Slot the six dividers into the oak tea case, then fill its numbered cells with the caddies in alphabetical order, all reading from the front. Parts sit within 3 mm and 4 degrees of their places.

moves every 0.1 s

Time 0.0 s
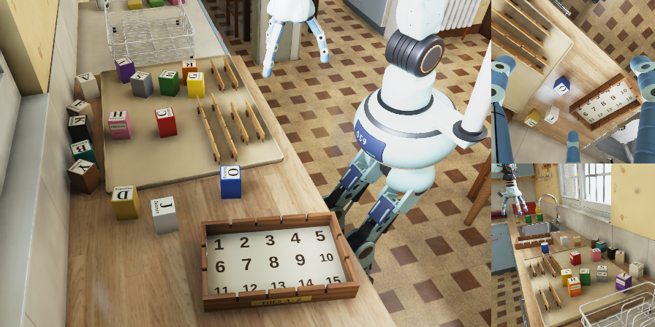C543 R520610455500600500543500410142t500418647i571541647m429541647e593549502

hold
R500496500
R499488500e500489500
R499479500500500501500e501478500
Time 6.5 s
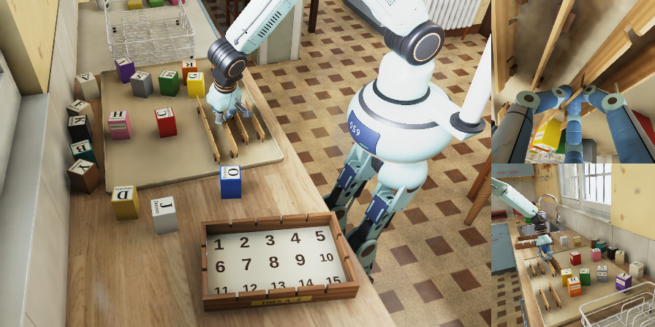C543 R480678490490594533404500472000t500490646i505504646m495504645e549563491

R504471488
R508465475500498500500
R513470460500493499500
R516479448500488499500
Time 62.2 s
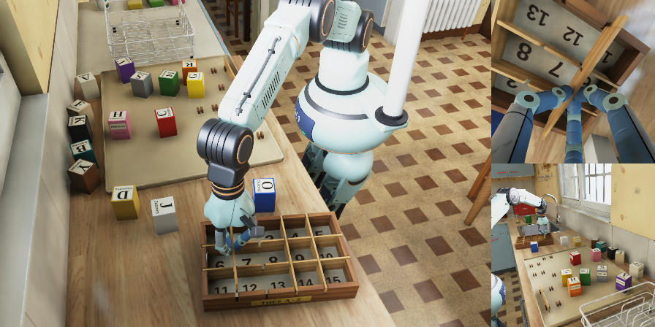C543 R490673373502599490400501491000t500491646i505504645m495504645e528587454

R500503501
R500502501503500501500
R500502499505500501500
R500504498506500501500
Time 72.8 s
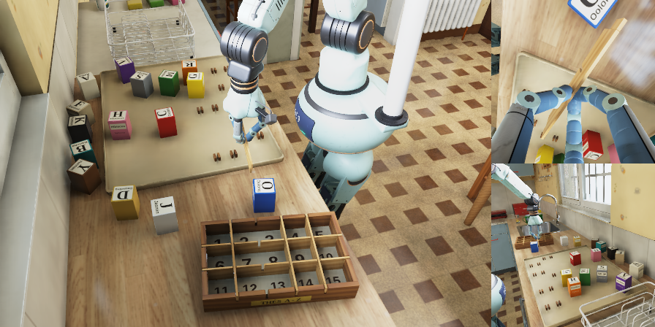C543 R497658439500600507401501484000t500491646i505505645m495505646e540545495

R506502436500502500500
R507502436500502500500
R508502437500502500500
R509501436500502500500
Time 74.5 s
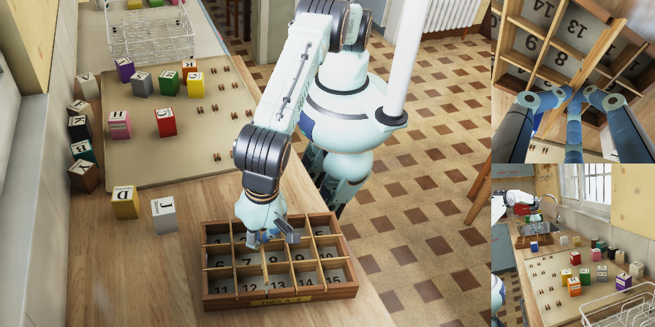C543 R505667374501600508400502490000t500491646i505505645m495505646e536590448

R500501499
R500503498500500501500
R500505499
R501506499
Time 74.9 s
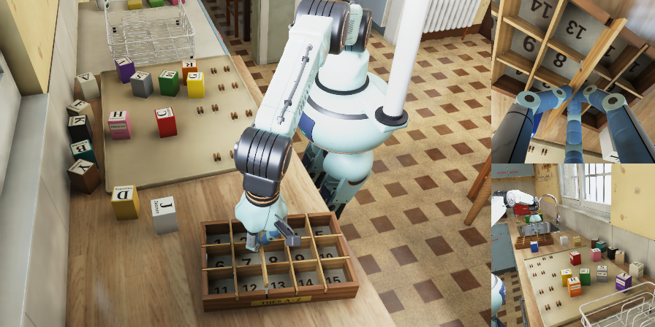C543 R504669374500600508400501490000t500491646i505505645m495505646e536591448

R500506499501500500500
R500506499
R500506500
R501505501
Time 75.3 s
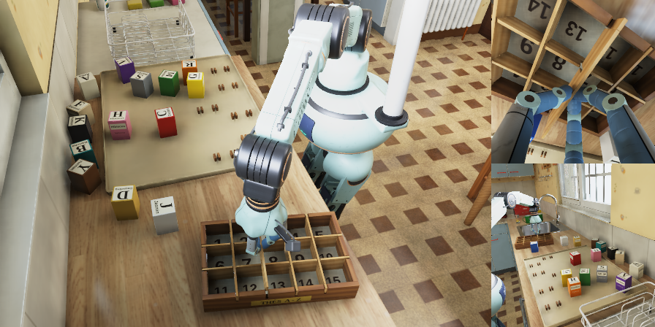C543 R505671374500600509400501490000t500491646i505505645m495505646e536593447

R500505501
R500506500
R500505499
R501503498499500500500
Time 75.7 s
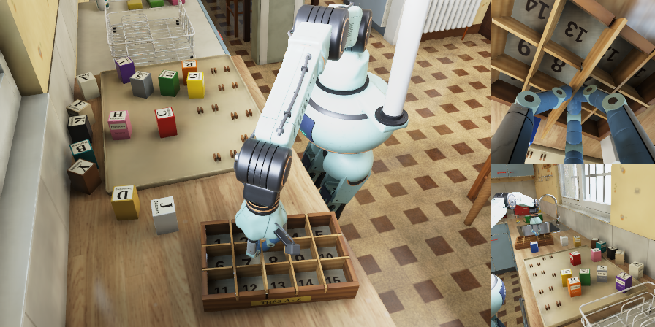C543 R505674374500600509400501490000t500491646i505505645m495505646e536593447

R500502499497500500500
R500503501494500499500
R500504502494500499500
R499503501496500500500
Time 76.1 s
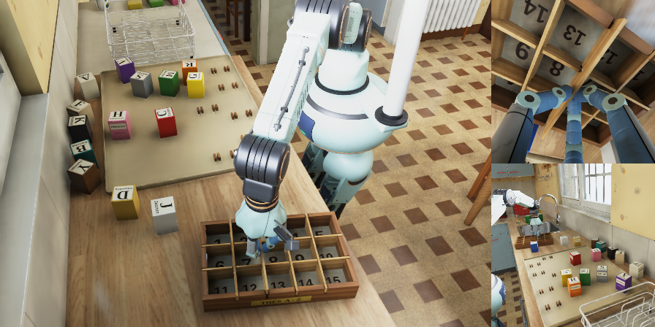C543 R505675374501600502400501490000t500491646i505505645m495505646e535589449

R499503501498500500500
R499503501
R499504501499500500500
R499504501
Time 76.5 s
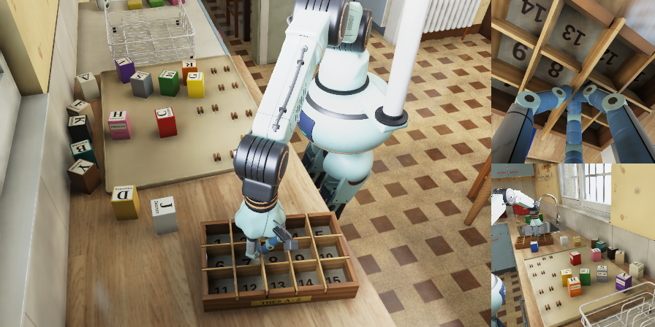C543 R504676374501600500400501490000t500491646i505504645m495505646e535587450

R499505500
R499506500
R499507500
R499507501
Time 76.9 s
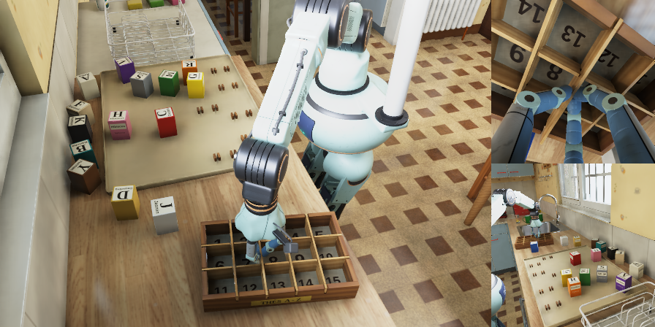C543 R505678373501600500400501490000t500491646i505504645m495504645e535588450

R499507501
hold
R499500500
hold
hold
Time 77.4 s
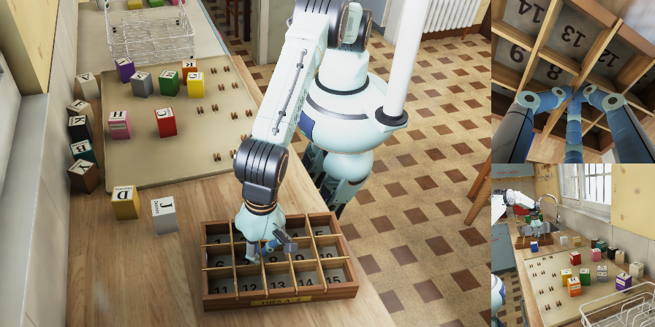C543 R504678373501600500400501490000t500491646i505504645m495504645e535588450

hold
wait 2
R499501501499500500500
R499504502496500499500
R498506503494500499500
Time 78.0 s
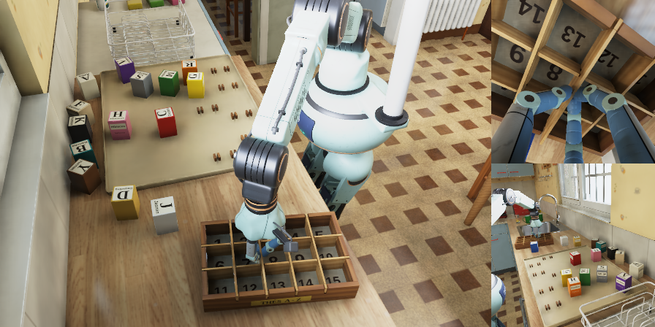C543 R505679374501600498400501490000t500491646i505504645m495504645e534587451

R498505503494500500500
R499503502496500500500
hold
hold
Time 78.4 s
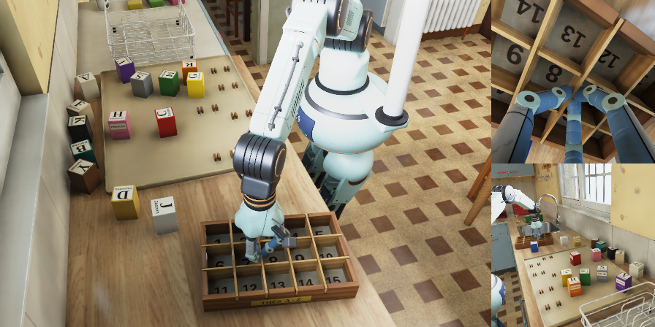C543 R504680374502600492400501490000t500491646i505504645m495504645e534583453

hold
R499500500t500515491i483489487m517489487
R499499500t500499500i499500500m501500500
R499498500t500498500i502501500m498501500
R499497500t500500499i500501500m499500500
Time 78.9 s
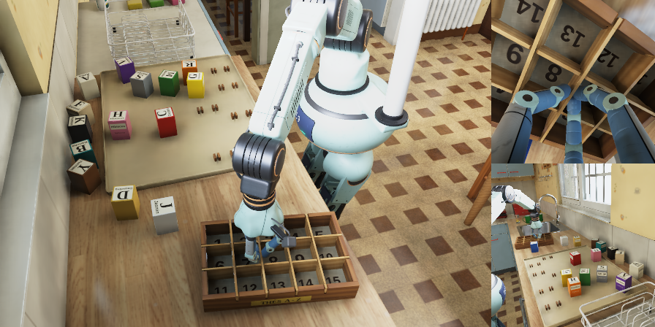C543 R504680374502600492400501490004t500488647i507505646m494505646e534583453

R499494500t500499499i501501499m499501499
R499490500t500497499i504502499m496503499
R499487500t500489499i510505500m490506500
R499484501t500490500i510505501m490505501
